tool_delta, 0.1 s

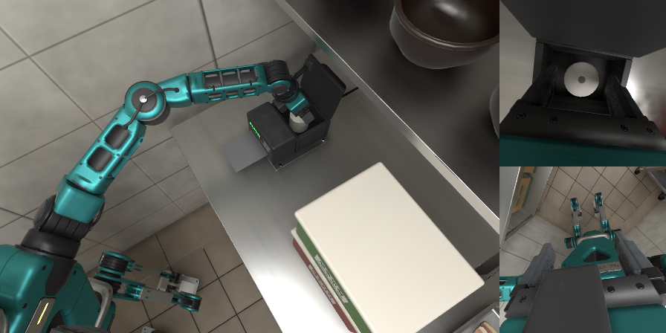R -272 480 -87, 0 100 0, -25 0 -97, 94. L 88 757 523, 34 92 20, 51 0 -86, 75. Camera 860, -7 91 41, 100 8 0

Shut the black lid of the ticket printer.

R500500500 L511500478500507500488
